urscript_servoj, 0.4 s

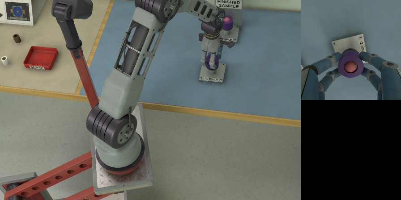R joints -42 37 105 0 38 165, 672 372 916, 0 0 -100, -54 -84 0, 35, tips 18 -26 146, 18 25 146, -18 25 146, -18 -25 146. Torso joints 445. Base. Camera 427 -897 2412, -2 60 -80, 99 -13 -11
servoj([-0.7404, 0.6469, 1.8293, 0.0046, 0.6671, 2.8736])
rq_move(185)
set_thumb([0.018, -0.026, 0.146])
set_index([0.018, 0.025, 0.146])
set_middle([-0.018, 0.025, 0.146])
set_ring([-0.018, -0.025, 0.146])
set_torso([0.445])
set_base([0.000, 0.000, 0.0000])

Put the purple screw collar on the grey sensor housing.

servoj([-0.7397, 0.6489, 1.8289, 0.0036, 0.6653, 2.8408])
rq_move(187)
set_thumb([0.018, -0.026, 0.147])
set_index([0.019, 0.024, 0.146])
set_base([0.000, 0.000, -0.0001])
